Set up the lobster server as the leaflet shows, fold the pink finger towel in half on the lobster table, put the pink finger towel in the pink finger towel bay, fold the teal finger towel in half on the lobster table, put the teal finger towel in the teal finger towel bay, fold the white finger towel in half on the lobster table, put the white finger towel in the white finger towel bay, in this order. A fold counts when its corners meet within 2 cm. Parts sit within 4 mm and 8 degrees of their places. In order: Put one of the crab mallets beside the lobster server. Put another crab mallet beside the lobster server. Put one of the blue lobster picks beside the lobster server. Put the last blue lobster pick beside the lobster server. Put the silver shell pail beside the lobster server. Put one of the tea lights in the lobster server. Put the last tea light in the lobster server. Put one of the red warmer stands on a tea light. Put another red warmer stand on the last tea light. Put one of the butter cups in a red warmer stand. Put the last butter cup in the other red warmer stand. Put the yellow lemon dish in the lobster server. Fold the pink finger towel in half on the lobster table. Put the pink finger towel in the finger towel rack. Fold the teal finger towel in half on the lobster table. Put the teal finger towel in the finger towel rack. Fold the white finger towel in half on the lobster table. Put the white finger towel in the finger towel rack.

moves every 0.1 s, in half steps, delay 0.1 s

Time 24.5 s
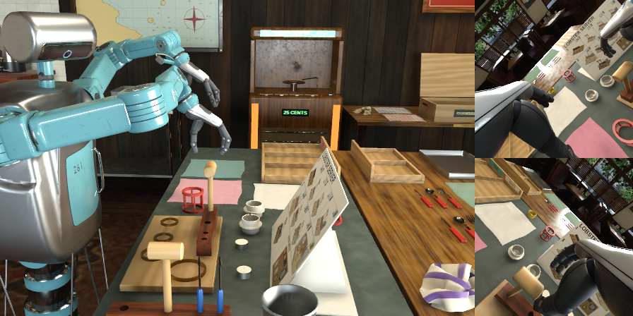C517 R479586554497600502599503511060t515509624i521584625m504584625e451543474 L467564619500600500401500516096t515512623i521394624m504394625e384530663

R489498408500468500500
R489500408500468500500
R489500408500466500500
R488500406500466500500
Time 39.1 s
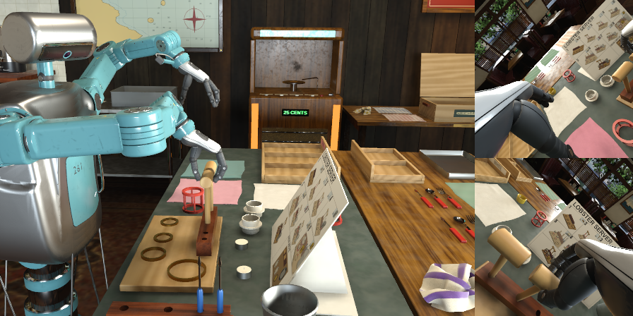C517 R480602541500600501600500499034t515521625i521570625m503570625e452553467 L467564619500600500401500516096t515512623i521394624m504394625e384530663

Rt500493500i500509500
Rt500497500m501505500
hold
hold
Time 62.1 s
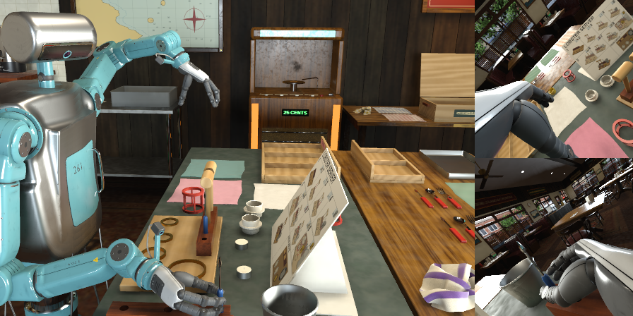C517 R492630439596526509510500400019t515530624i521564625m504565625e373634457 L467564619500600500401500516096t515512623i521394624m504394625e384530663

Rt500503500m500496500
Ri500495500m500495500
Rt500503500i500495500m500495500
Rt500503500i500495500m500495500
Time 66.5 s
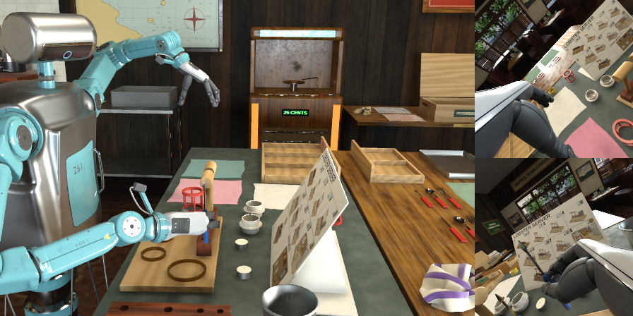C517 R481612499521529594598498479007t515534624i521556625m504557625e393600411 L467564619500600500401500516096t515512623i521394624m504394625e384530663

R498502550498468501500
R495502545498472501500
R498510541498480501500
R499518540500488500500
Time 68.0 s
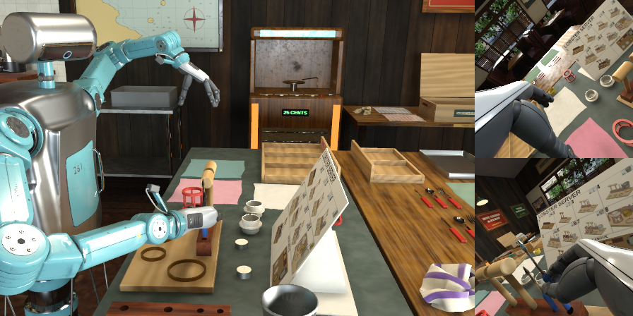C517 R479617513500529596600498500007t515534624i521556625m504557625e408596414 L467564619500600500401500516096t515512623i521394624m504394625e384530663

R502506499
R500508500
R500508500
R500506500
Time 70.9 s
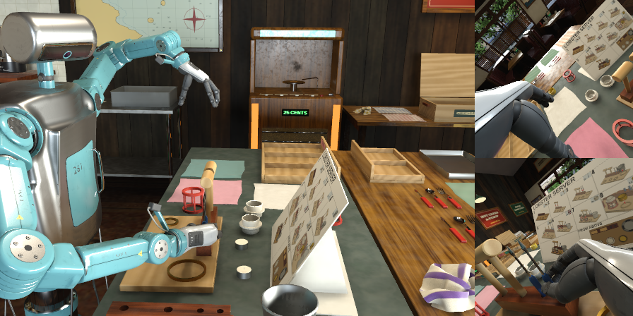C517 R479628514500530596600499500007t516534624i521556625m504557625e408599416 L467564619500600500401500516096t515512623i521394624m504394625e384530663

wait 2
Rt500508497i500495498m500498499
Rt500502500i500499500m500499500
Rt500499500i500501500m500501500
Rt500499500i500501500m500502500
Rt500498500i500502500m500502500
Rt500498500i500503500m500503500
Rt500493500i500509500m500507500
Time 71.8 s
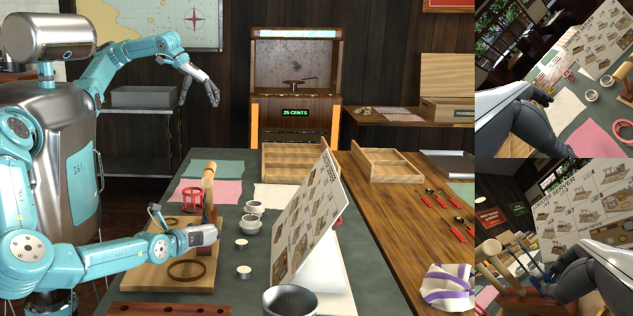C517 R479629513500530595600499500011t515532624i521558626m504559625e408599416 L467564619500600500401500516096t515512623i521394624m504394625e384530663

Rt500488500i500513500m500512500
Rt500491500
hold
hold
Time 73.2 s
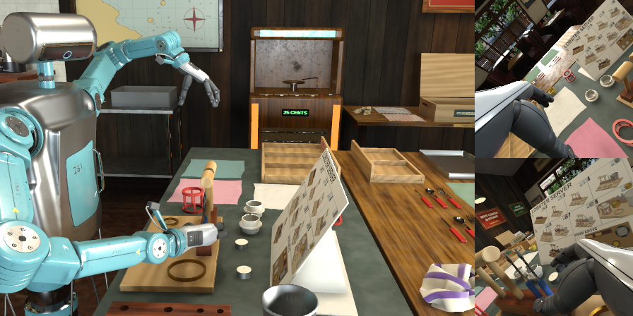C517 R480625506500531595600499500075t515502625i521593626m504592626e408590411 L467564619500600500401500516096t515512623i521394624m504394625e384530663

R534486446476506492500t500489498m500511500
R542494449469508491500m500506500
R541498456469508491500
R541498456469508491500
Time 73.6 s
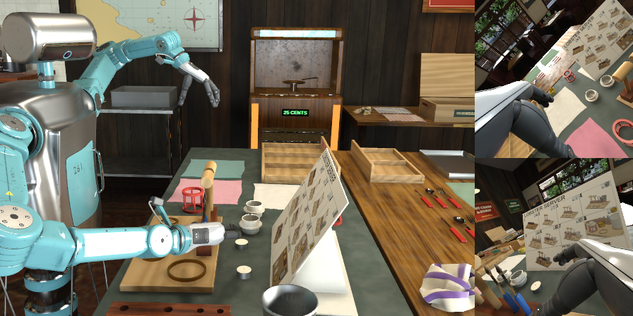C517 R487623495507547588600493496096t515488623i521602625m504606625e409581408 L467564619500600500401500516096t515512623i521394624m504394625e384530663

R540496454469508491500
R536494450467506491500
R534492446466506494500
R532490442467506496500
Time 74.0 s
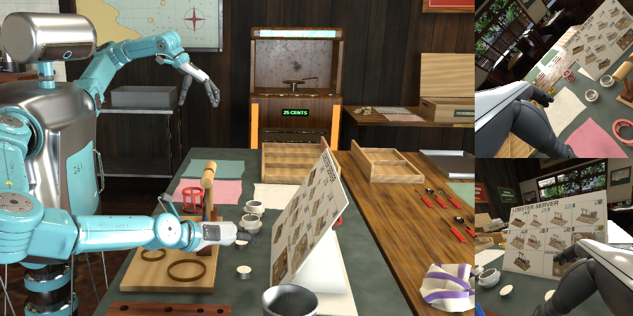C517 R496623484515565574599485494096t515488623i521602625m504606625e411574407 L467564619500600500401500516096t515512623i521394624m504394625e384530663

R531488441467506496500
R532484438465506497500
R532482433466504499500e509456500
R531476430467504500500
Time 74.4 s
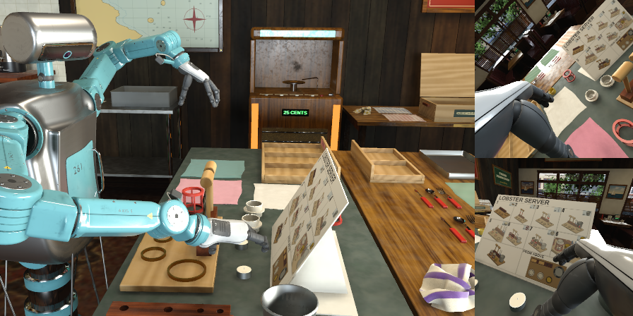C517 R503621470519581555598481493096t515488623i521602625m504606625e412566406 L467564619500600500401500516096t515512623i521394624m504394625e384530663

R530472428466502503500
R529474426467502505500
R533472426470500506500
R535472425470498508500
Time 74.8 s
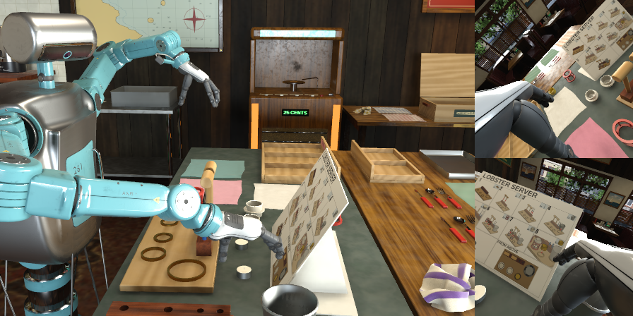C517 R509616454518592534598482496096t515488623i521602625m504606625e414559407 L467564619500600500401500516096t515512623i521394624m504394625e384530663

R538474426469496510500
R543484433470494512500
R547494442471494514500
R548506457474492515500
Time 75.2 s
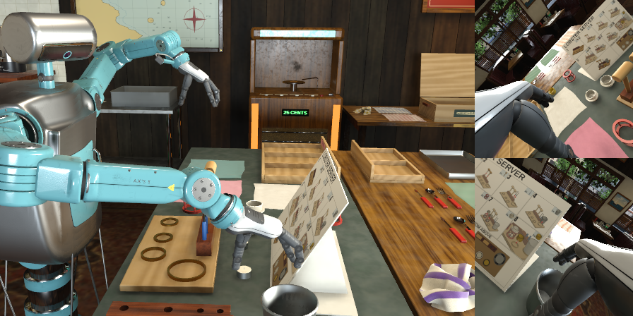C517 R517612438509598515599490503096t515488623i521602625m504606625e421556412 L467564619500600500401500516096t515512623i521394624m504394625e384530663

R543518470479492512500
R532530483486494509500
R522536490491496504500
R513532494e517510516
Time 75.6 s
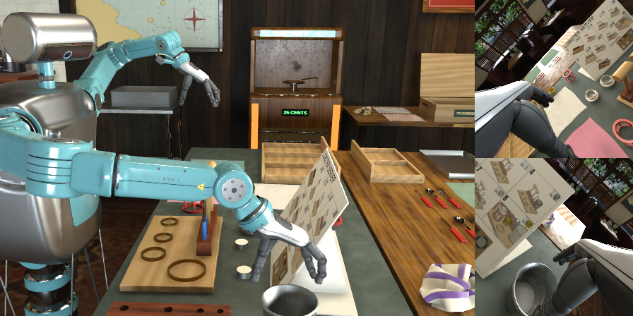C517 R525616432500600503600500509096t515488623i521602625m504606625e431558420 L467564619500600500401500516096t515512623i521394624m504394625e384530663

R507524497e509504509
R502512499
R500506500498500501500
hold
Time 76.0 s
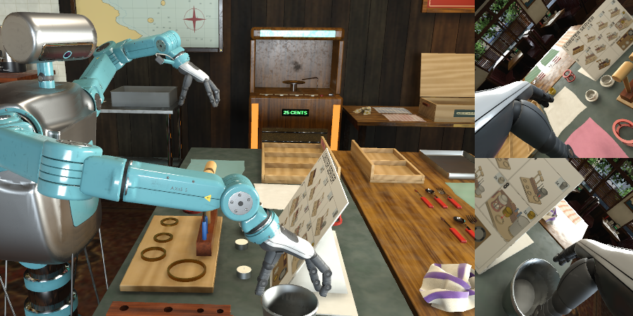C517 R526620431500600501600500509096t515488623i521602625m504606625e432559421 L467564619500600500401500516096t515512623i521394624m504394625e384530663

hold
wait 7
Rt500498499i500508497m500501499
Rt500490496i500516493m500508496
Rt498483491i500522487m500516490
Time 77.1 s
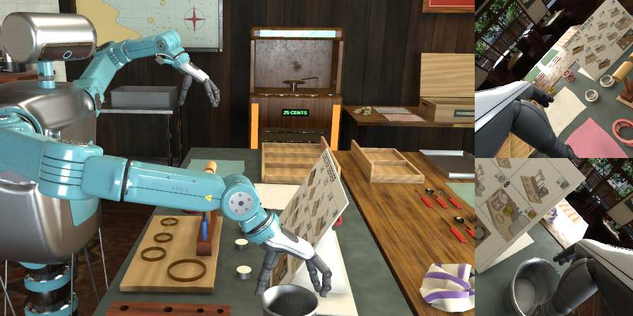C517 R526621431500600501600500509096t515487622i521605624m504607625e432559422 L467564619500600500401500516096t515512623i521394624m504394625e384530663

Rt500480486i500522484m500517488
Rt498486489i500514489m500515488
Rt499492492i500508493m500510492
Rt501497496i500503497
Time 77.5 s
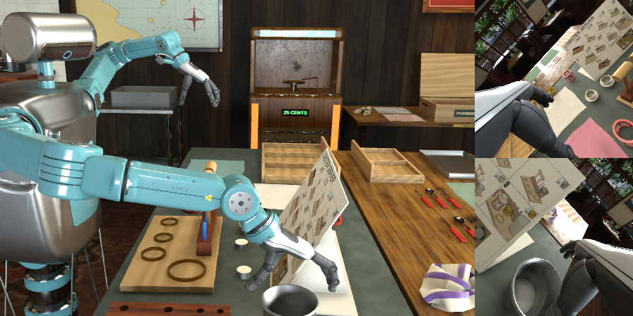C517 R526621431500600501600500509096t514466609i521628609m504627611e432559422 L467564619500600500401500516096t515512623i521394624m504394625e384530663

hold
Rt501502501i500494504m500497502
R500504500t500504504i500493505m500495504
R500510500t500504505i500494505m500495505
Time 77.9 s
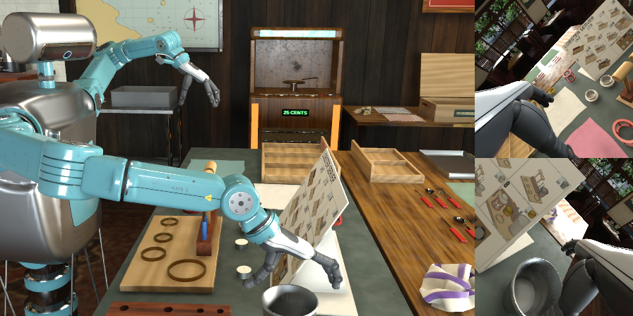C517 R526621431500600501600500509096t515466608i521625611m504627611e432559422 L467564619500600500401500516096t515512623i521394624m504394625e384530663

R499520503t500504504i500495504m500495504
R499526503t500503503m500495504
R499528503t500504502
R499526503t500503502
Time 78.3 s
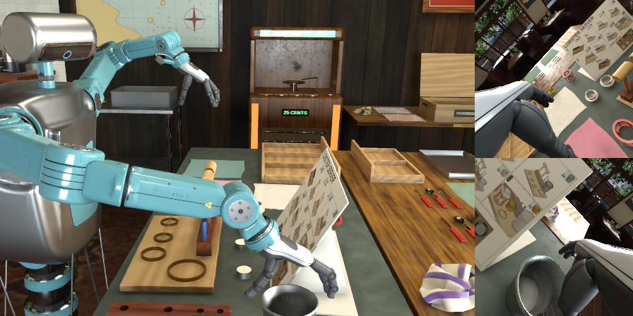C517 R526626432500600501600500509096t515470613i521621615m504621616e433561422 L467564619500600500401500516096t515512623i521394624m504394625e384530663

R500522504t500501500i500499501
R499516503t500502501i500496502m500498501
R501508502i501500500m500500499
Rt500501501i500498501m500499500
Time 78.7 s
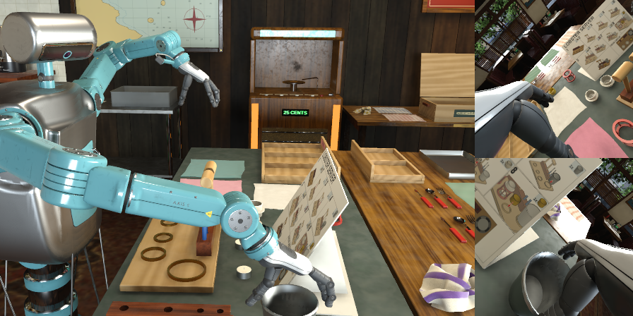C517 R526629432500600501600500509096t515473614i521618616m504620617e433563422 L467564619500600500401500516096t515512623i521394624m504394625e384530663

Rt500499499i500502499m500501500
Rt500499500m500501500
hold
Rt500504502i500496503m500495503
Rt500505503
Rt500505503i500495504m500495504
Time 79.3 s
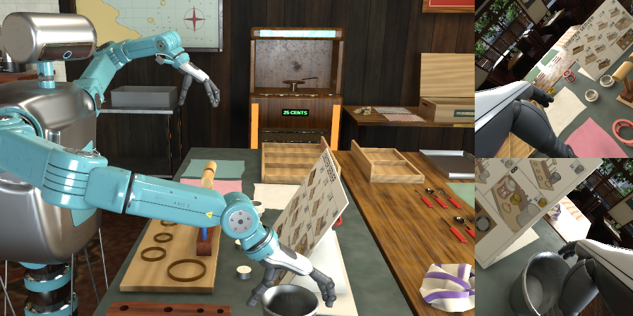C517 R526629432500600501600500509096t515475615i521618617m504618618e433563423 L467564619500600500401500516096t515512623i521394624m504394625e384530663

Ri500495503m500496503
Rt500502501i500494504m500496503
Rt500502501i500493504m500495503
Rt500503502i500493504m500495503
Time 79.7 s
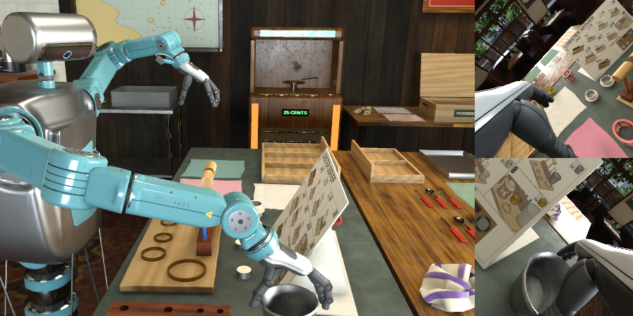C517 R526629432500600501600500509096t515479618i521612621m504613622e433563423 L467564619500600500401500516096t515512623i521394624m504394625e384530663

Rt500503502i500493503m500495503
R499502498i500498501m500495502
Rt500506503m500494501
Rt500501500m500494500
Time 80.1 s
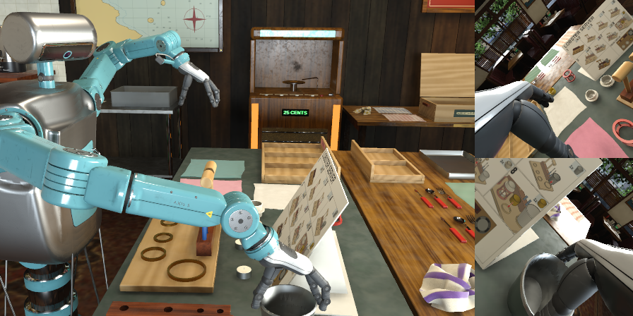C517 R526629432500600501600500509096t515482620i521607624m504607625e433563423 L467564619500600500401500516096t515512623i521394624m504394625e384530663

Rm500495500
R500502500m500495500
Rm500495500
Rm500495500
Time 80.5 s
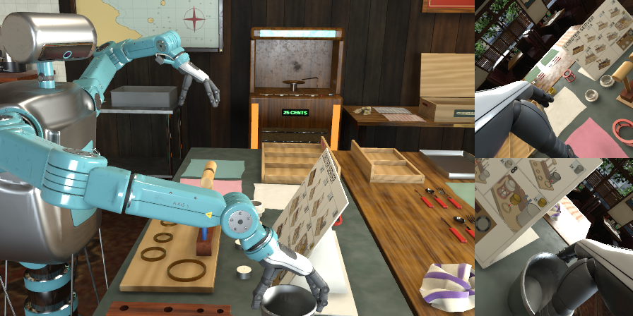C517 R526629432500600501600500509096t515482620i521609623m504600625e433563422 L467564619500600500401500516096t515512623i521394624m504394625e384530663

Ri500497501m500499500
Rt500507502i500493502m500498500
Rt500514504i500489503m500496500
R500498500t500519505i500488504m500493501
R500496500
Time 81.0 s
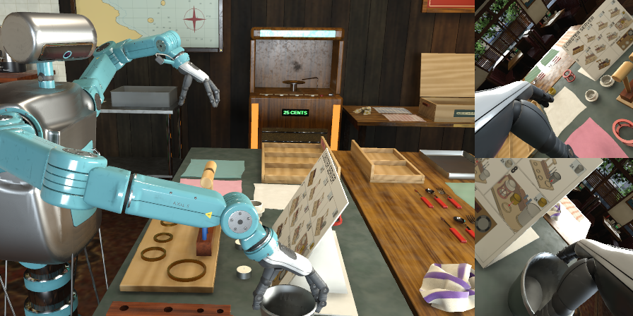C517 R526629432500600501600500509096t515486621i522605624m504599625e433563422 L467564619500600500401500516096t515512623i521394624m504394625e384530663

R500492500t500515503i499489503m500492500
R500488500
R502484499m501491500
R500482500
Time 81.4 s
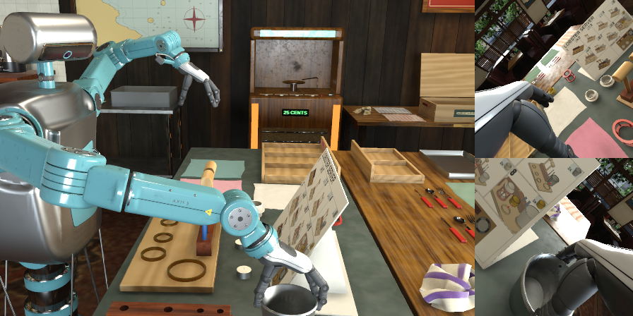C517 R526627432500600501600500509096t516487622i522605624m503600625e433562422 L467564619500600500401500516096t515512623i521394624m504394625e384530663

R500480500
R500480500
R500480500t498512502m501489500
R500482500
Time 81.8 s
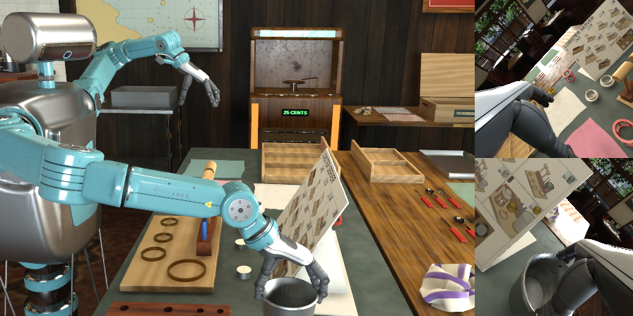C517 R526623432500600500600500509096t516488622i522605624m504600625e432560421 L467564619500600500401500516096t515512623i521394624m504394625e384530663

R500488500
hold
hold
R492486502
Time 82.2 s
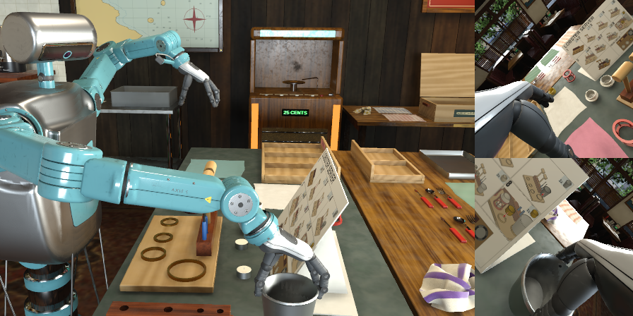C517 R526622432500600501600500509096t516487622i522605624m504600626e432560421 L467564619500600500401500516096t515512623i521394624m504394625e384530663

R482474504
R469460508500498500500
R456454515500496500500e462470467
R449458523500492500500e455468466
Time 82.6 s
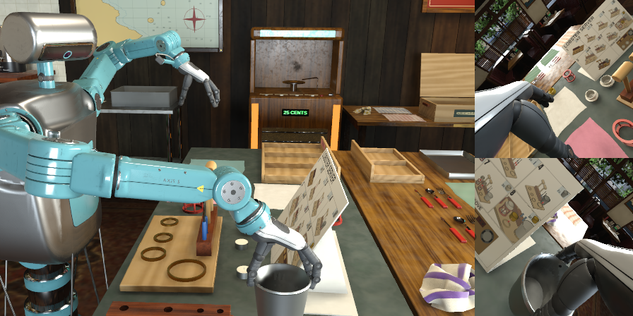C517 R520614434500600500599500511096t515487622i522605624m504600626e426555416 L467564619500600500401500516096t515512623i521394624m504394625e384530663

R443470530500488500500
R441484535501484502500
R441492539501484502500
R441496544502482499500
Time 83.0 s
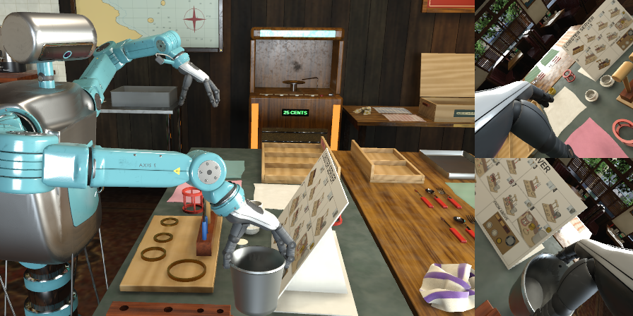C517 R507610441500600500598500521096t515488622i522605624m504600626e417552410 L467564619500600500401500516096t515512623i521394624m504394625e384530663

R442498546502482499500i497488503m502489500
R446500548501482502500
R451500550501482502500
R455502553500482500500
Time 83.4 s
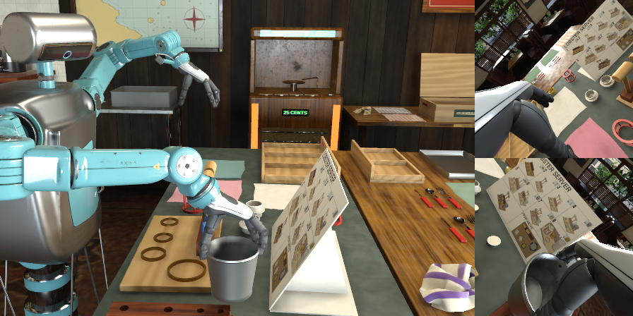C517 R496610451500600501594499533096t515487622i521605624m504600626e411553406 L467564619500600500401500516096t515512623i521394624m504394625e384530663

R456504557500482500500e494494496
R457506558501484502500
R460504559501484502500
R460506559501484502500
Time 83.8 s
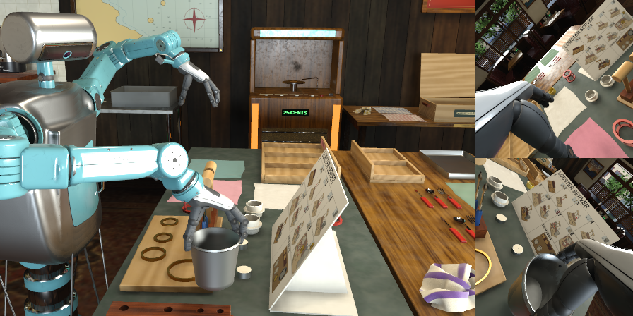C517 R487611464500600501589499545096t515487622i521605624m504600626e410553406 L467564619500600500401500516096t515512623i521394624m504394625e384530663

R460506559500484500500t497511502
R460504559500482500500
R461504561500482500500
R461504561501484502500
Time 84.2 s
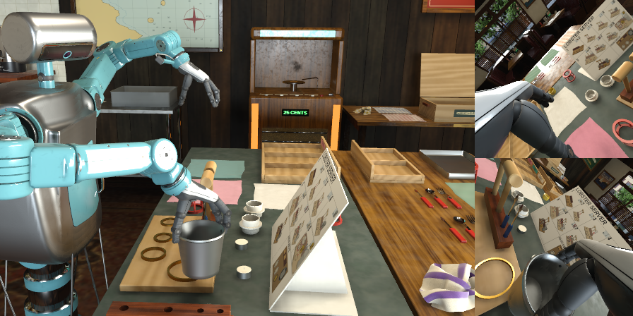C517 R478612476500600500583499556096t514487622i521605624m504600626e413553407 L467564619500600500401500516096t515512623i521394624m504394625e384530663

R462506558501484502500e522490514
R467512551500486500500
R473520542500490500500
R482526531503494501500
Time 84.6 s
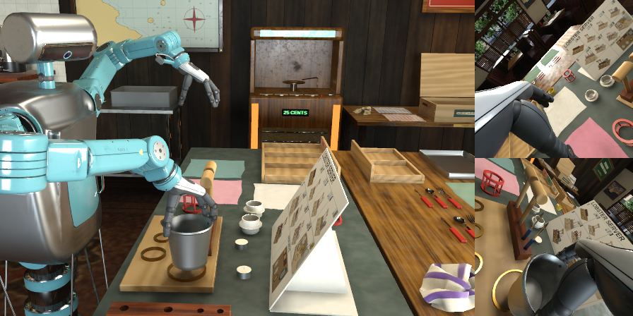C517 R471615487500600500577500563096t514487622i521605624m504600626e417552410 L467564619500600500401500516096t515512623i521394624m504394625e384530663

R490528520
R493524512500498500500t500511502i498489503
R496518506
R499510503
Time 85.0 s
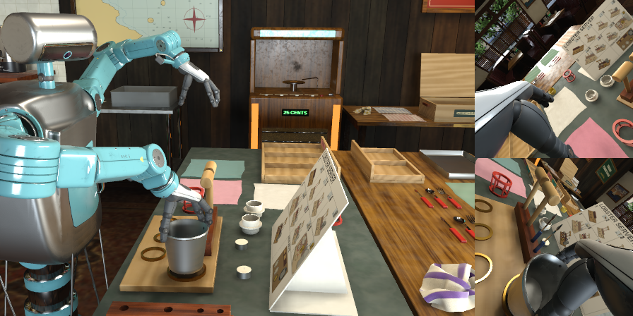C517 R469620491500600501576500565096t515487622i521605624m504599626e419554411 L467564619500600500401500516096t515512623i521394624m504394625e384530663

hold
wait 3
R501502502
R502504504
R502504504
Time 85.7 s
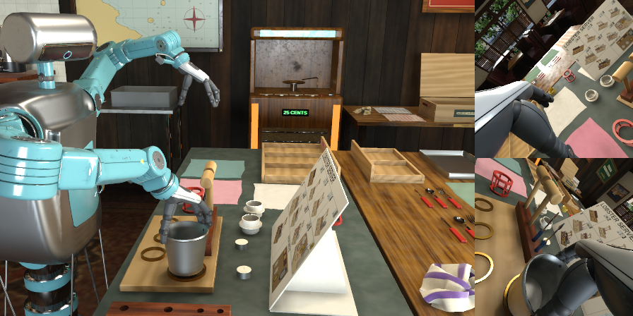C517 R469621491500600501576500565096t515487622i521605624m504599626e420555411 L467564619500600500401500516096t515512623i521394624m504394625e384530663

R502504504
R501506502
R500506500
R500506500
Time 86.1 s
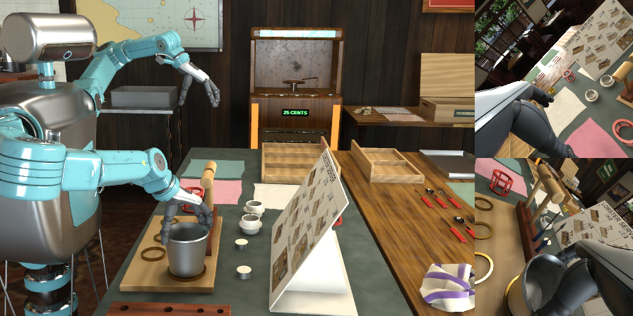C517 R470622491500600501576500565096t515487622i521605624m504599626e421555412 L467564619500600500401500516096t515512623i521394624m504394625e384530663

R500506500
R500504500
R500504500
R500504500
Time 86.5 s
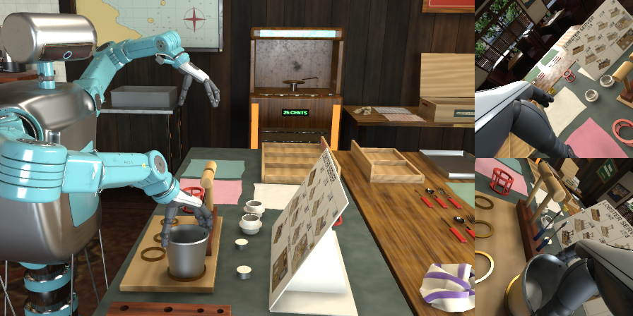C517 R470623491500600501576500565096t515487622i521605624m504599626e421556412 L467564619500600500401500516096t515512623i521394624m504394625e384530663

R500504500
R499504498
R500500500
hold
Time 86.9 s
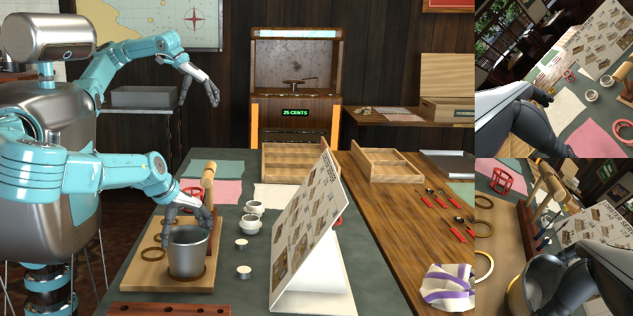C517 R470624491500600501576499565096t515487622i521605624m504599626e421556412 L467564619500600500401500516096t515512623i521394624m504394625e384530663

Rt498510502i499488503
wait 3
Rt498509502i499492502m501491500
Rt499504501i499497501m501496500
Rt501500500i500501500m500501500
Rt500499499m500501500
Rt500498499i499500500m500501500
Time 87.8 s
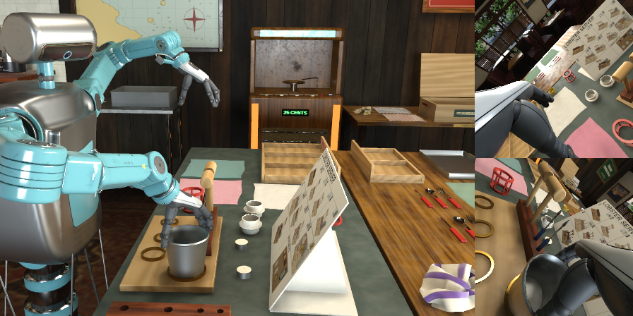C517 R470624491500600501576499565096t515485621i521607624m504601625e421556412 L467564619500600500401500516096t515512623i521394624m504394625e384530663

Rt500498498i500501500m500502500
Rt500497498i500503498m500505500
Rt504489493i500515491m500516493
Rt500489494i500510492m500515492
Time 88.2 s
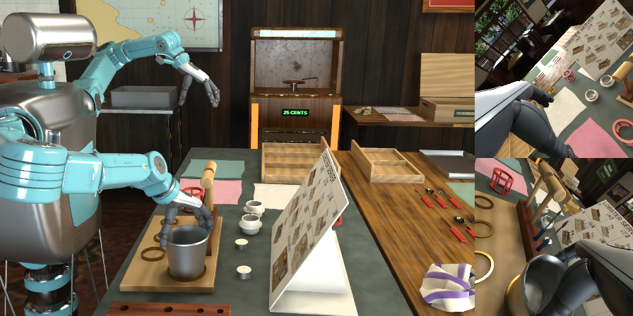C517 R470624491500600501576499565096t516479618i521609623m504608624e421556412 L467564619500600500401500516096t515512623i521394624m504394625e384530663

Rt499494497i500513491m500511494
Rt498500500i501503496
Rt499503502i500501500
hold
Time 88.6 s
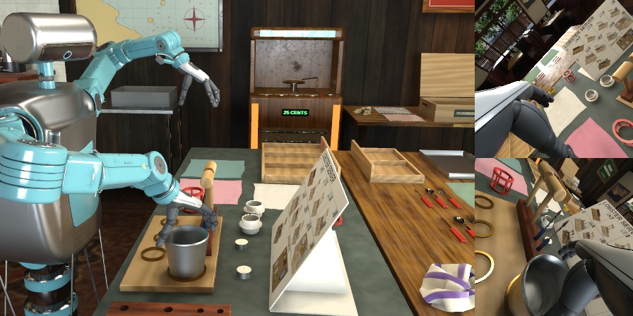C517 R470624491500600501576500565096t515474615i521619616m504618618e421556412 L467564619500600500401500516096t515512623i521394624m504394625e384530663

hold
Ri500499500
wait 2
R499494498
R499484498
R500474500
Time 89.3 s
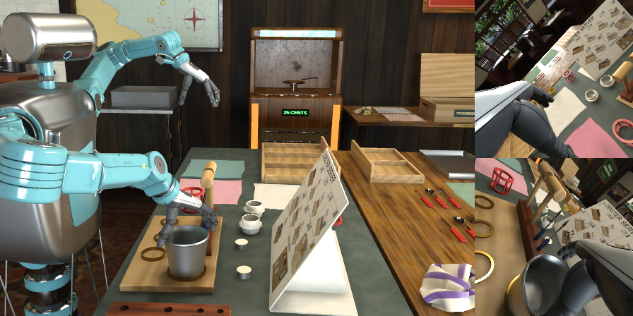C517 R470623491500600501576500565096t515476616i521618617m504618618e420556412 L467564619500600500401500516096t515512623i521394624m504394625e384530663

R501466502
R500462500
R500462500
R500474500
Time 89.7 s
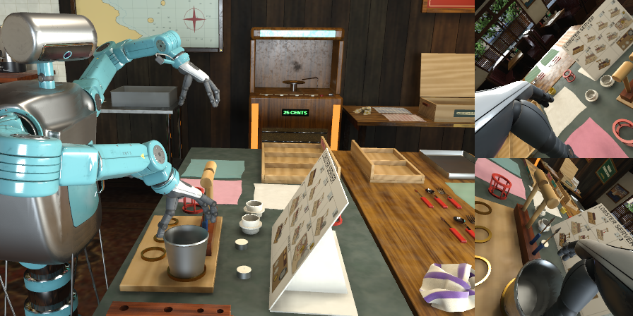C517 R470616491500600501576499565096t515476616i521618617m504618618e419552411 L467564619500600500401500516096t515512623i521394624m504394625e384530663

hold
hold
hold
R512500501500494500500t501503502i500496503m500495503
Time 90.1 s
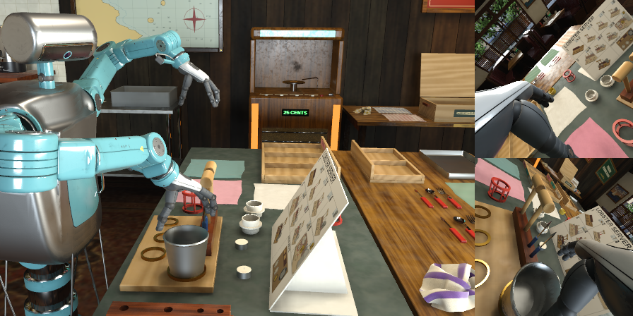C517 R470613491500600501576500565096t515476616i521618617m504618618e419552411 L467564619500600500401500516096t515512623i521394624m504394625e384530663

R524498499500486500500t501510506i500490506m500490506
R536498501500476500500t500512506i500488507m500488506
R547498502500470500500t500510505i500488506m500488504
R552498502500468500500t500508503i500488503m500489502
